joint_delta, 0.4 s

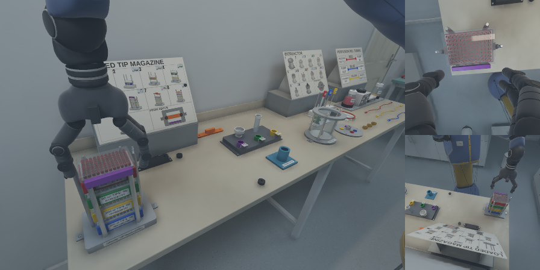R joints 125 0 -116 85 -68 34 -61, 779 167 263, 5 -1 -100, -57 -82 -2, 124, tips 0 -73 177, 15 74 178, -15 71 178. Torso joints 604. Base. Camera 433 357 542, 44 -74 -50, -85 -53 4

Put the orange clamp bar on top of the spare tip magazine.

R518565511554471497596491t500507501i500494501m500495501 B500500500
